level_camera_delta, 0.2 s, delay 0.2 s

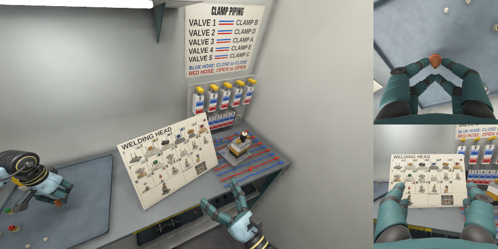R 113 466 205, -51 -7 86, 86 0 51, 112, tips 19 -66 131, 19 66 131, -19 66 131, -19 -66 131. L -488 539 227, -1 100 0, -100 -1 -3, 20, tips 19 17 130, 19 -18 131, -19 -7 130, -19 5 131. Base. Camera 1478, 0 62 78, 100 0 0

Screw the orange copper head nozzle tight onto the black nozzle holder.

R500500500500500500500t500500500i500500500m500500500r500500500 L536475488500501499485t500494498i500511497m500510495r500489495 B500500500
